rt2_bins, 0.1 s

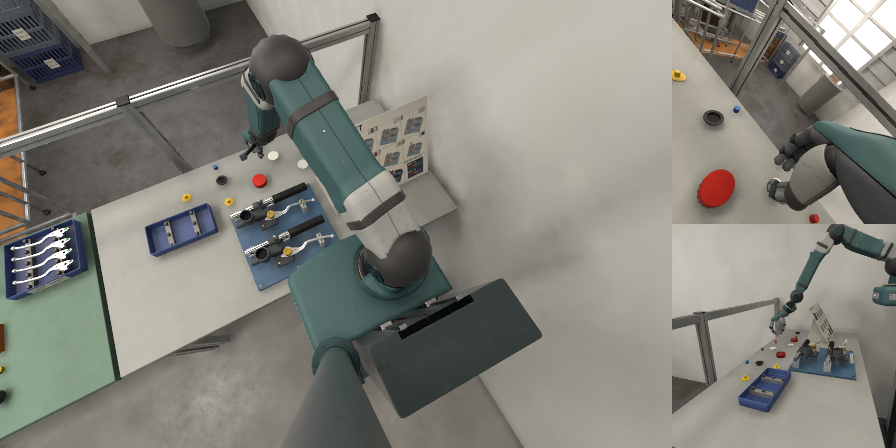R 654 151 138, -1 0 -100, 97 23 -1, 21, tips 16 31 123, 23 66 124, 7 68 124. Base. Head -25 68. Camera -9 149 934, 34 -16 -93, -42 -91 0

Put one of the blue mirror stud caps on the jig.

0 145 125 124 128 128 125 171 128 128 128 128 128 128 128 128 128 128 128 128 128 128
